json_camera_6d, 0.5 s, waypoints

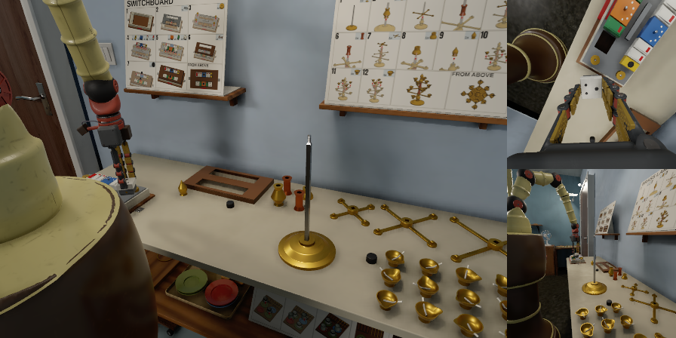R -392 28 1022, 6 89 45, -10 -44 89, 44. Base. Camera 593, -5 -89 -45
{"arm": {"position": [-0.392, 0.028, 1.022], "rotation": [-0.993, 0.100, -0.064, -0.101, -0.439, 0.893], "gripper": 0.044}, "base": [0.000, 0.000, 0.000]}

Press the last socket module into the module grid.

{"arm": {"position": [-0.489, 0.033, 1.056], "rotation": [-0.894, -0.156, 0.420, 0.445, -0.421, 0.791], "gripper": 0.035}, "base": [0.000, 0.000, 0.000]}
